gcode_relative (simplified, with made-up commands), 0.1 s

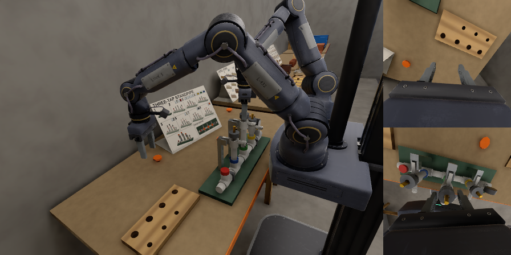R 305 41 265, 0 1 -100, 31 -95 -1, 51. L 522 418 241, 0 0 -100, -30 95 -1, 56. Base. Camera 19 824 628, 53 -72 -45, -83 -55 -9

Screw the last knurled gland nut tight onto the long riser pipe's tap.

G4 P0
